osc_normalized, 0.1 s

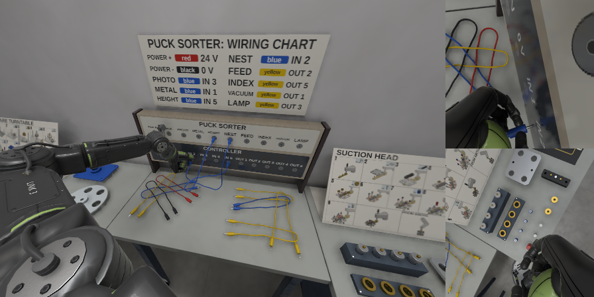R 351 -297 330, -4 87 -49, 37 -44 -82, 14, tips 17 27 106, 17 67 108, 7 43 74, -10 40 66, -21 40 59. L 468 500 131, 78 -40 -49, 25 -52 82, 1, tips 17 -34 107, 19 -55 109, 6 -45 63, -10 -43 55, -22 -42 51. Base. Head 36 35. Camera 93 52 606, 66 48 -57, 59 -81 0

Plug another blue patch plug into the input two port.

[-0.002, -0.001, 0.000, 0.000, 0.000, 0.000, 0.71, 0.000, 0.000, 0.000, 0.000, 0.000, 0.000, 0.000, 0.000, 0.000, 0.000, 0.000, 0.000, 0.000, 0.000, 0.000, 0.007, 0.004, 0.006, -0.017, 0.023, 0.013, 1.00, 0.000, 0.000, 0.000, 0.000, 0.000, 0.000, 0.000, 0.000, 0.000, 0.000, 0.000, 0.000, 0.000, 0.000, 0.000, 0.000, 0.000, 0.000, 0.000, 0.000]
